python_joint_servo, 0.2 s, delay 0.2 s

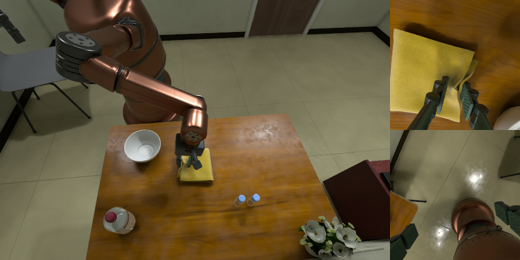R joints 153 39 -91 74 -45 100 -112, 504 81 391, 0 0 -100, 0 -100 0, 138. L joints 126 55 114 102 71 74 98, 379 730 40, 10 -10 -99, 65 -74 14, 27. Torso joints 122. Camera 586 941 739, -43 -33 -84, -63 77 1
right.servo_j([2.664, 0.683, -1.585, 1.288, -0.783, 1.748, -1.956])
right.gripper.move(0.138)
left.servo_j([2.202, 0.967, 1.993, 1.785, 1.246, 1.291, 1.705])
left.gripper.move(0.027)
torso.move(0.122)

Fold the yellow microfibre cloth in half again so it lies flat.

left.servo_j([2.196, 0.984, 1.990, 1.768, 1.243, 1.297, 1.702])
left.gripper.move(0.010)
